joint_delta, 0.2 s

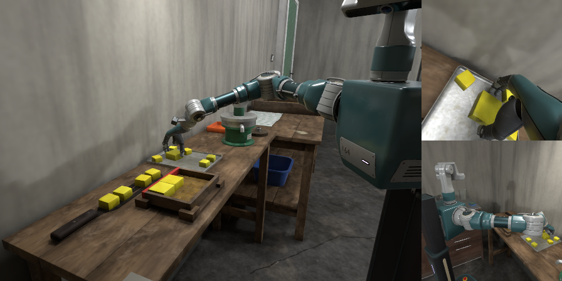R joints 106 73 -124 85 -120 50 -113, 576 -512 32, 2 0 -100, 78 -62 2, 70, tips 15 5 124, 24 89 125, 6 89 125, -10 40 66, -21 39 59. Torso joints 602. Base. Camera 479 551 418, -6 -95 -30, -100 6 0

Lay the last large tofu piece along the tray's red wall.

R500500500500500500500498t500502500i500498500m500499500r500500500l500500500 B500500500
